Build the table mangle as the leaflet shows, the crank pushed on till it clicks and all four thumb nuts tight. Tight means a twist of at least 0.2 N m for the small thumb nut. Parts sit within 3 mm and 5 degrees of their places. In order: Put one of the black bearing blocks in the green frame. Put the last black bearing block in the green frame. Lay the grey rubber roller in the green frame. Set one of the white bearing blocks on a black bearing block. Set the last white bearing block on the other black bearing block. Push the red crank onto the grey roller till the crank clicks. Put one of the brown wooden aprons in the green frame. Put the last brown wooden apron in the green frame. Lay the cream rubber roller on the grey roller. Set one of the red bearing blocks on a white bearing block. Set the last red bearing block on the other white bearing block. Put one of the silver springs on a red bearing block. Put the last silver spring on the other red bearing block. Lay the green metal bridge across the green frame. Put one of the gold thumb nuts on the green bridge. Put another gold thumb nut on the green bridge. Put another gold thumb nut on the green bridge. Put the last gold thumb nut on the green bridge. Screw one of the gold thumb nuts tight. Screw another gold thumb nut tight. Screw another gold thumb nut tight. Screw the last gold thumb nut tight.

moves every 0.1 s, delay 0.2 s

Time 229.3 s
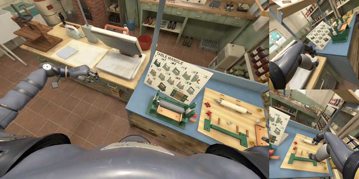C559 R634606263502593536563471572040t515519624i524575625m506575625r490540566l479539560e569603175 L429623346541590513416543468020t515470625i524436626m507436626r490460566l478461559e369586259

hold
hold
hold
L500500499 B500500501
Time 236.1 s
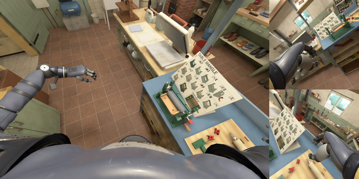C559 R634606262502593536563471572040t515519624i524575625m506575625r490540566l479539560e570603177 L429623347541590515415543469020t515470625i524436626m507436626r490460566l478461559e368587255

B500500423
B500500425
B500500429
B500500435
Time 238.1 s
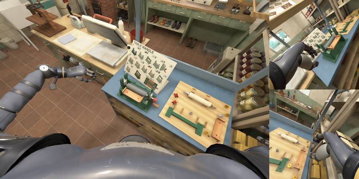C559 R634615263502593536563471572031t515524624i524570625m506570625r490540566l479539560e564605177 L428623347541590515415543469020t515470625i524436626m507436626r490460566l478461559e369586259

R499547500t500504499i500498499m500498499
R500548499t500502500i500498500m500499500 L501500500
R500548500t500505499i500498500m500497500
R500547500t501511497i499494499m500494498r500500497l500500498e488511512
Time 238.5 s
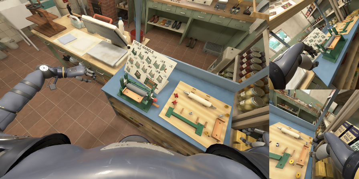C559 R633636263502593536563471572023t515528624i524566625m506566625r490540566l479539560e556610180 L428623346541590515415543469020t515470625i524436626m507436626r490460566l478461559e369586259

R500547500t500502500i500499500m500499500r500501500l500501500
R499546500t500496501i500501501m500502501l500500501
R499543500r500500502l500500501
R500533500
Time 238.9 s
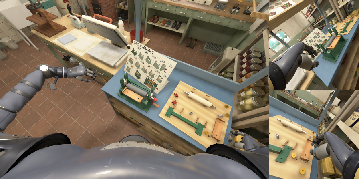C559 R633657263502593536563471572017t515532624i523564625m506564625r490540565l479539559e552614185 L428623346541590515415543469020t515470625i524436626m507436626r490460566l478461559e369586259

R500522500
R500511500
hold
hold
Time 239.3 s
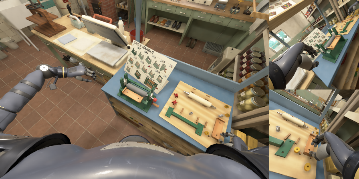C559 R633668263502593536563471572022t515528624i524565626m506565626r490540566l479539560e552616188 L428623347541590515415543469020t515470625i524436626m507436626r490460566l478461559e369586259

R500506499
R501514499499500500500
R501519500
R500520500
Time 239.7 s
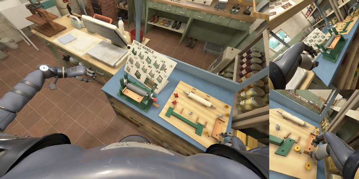C559 R633671263502594535563472573022t515528624i524565626m506565626r490540566l479539560e552616188 L428623347541590515415543469020t515470625i524436626m507436626r490460566l478461559e369586259

R500517500
R500512500
R500506500
hold
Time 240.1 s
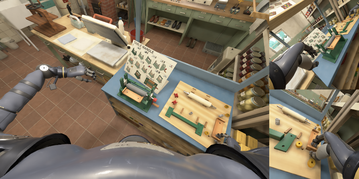C559 R633678263502594535563472573022t515528624i524565626m506565626r490540566l479539560e553618190 L428623346541590515415543469020t515470625i524436626m507436626r490460566l478461559e369586259

hold
Rt500505500i500494500m500495500
Ri500493500m500494500
Rt500505500i500493499
Rt500504500i500493499m500494499
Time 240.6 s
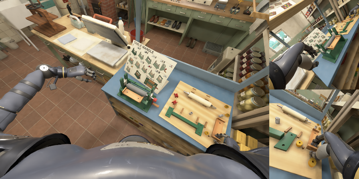C559 R633679263502594535563472573015t515531624i524561626m506562626r490540566l479539560e553618191 L428623346541590515415543469020t515470625i524436626m507436626r490460566l478461559e369586259

Rt500504500i500494499m500494499
Rt500504500i500499500m500494500
Rt500504500i500501500m500495500
Rt499500500m500494500
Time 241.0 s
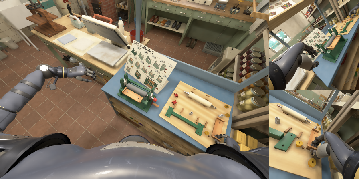C559 R633678263502594535563471573007t515535624i524556626m506558626r490540566l479539560e553618191 L428623346541590515415543469020t515470625i524436626m507436626r490460566l478461559e369586259

R499501499t500504499i499497499m500497498
R499496499t501511496i499493498m499494496r500501498l500500498
R500489500t502517494i498490497m499491495r500500497e497499499
R500478500t503519493i498491497m499489494l501500497
